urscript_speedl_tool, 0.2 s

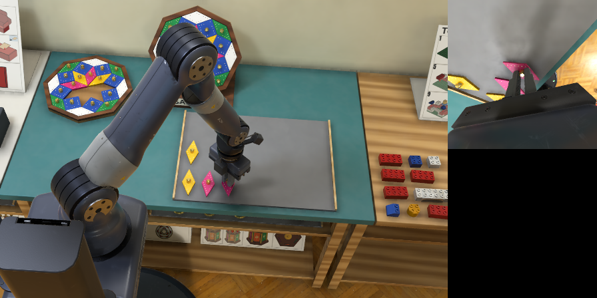R 57 1255 866, 0 100 0, 72 0 -69, 11. Base. Camera 1296, 3 79 61, 100 -4 0

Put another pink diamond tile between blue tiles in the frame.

speedl(in_tool([-0.007, -0.050, -0.073, 0.00, -0.01, -0.22]), a=5)
rq_move(255)
set_base([0.000, 0.000, 0.00])
